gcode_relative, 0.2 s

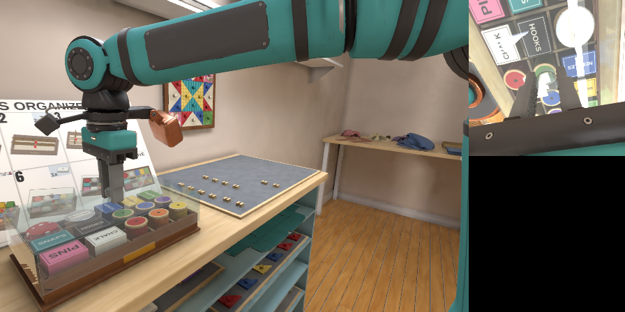R 700 1 955, 0 -1 -100, 93 -38 1, 25. Camera 365 355 1136, 27 -94 -22, -96 -28 4

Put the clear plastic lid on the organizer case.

G91 G1 X0.3 Y-0.2 Z-4.8 A0.0 B0.0 C0.0 S0.1
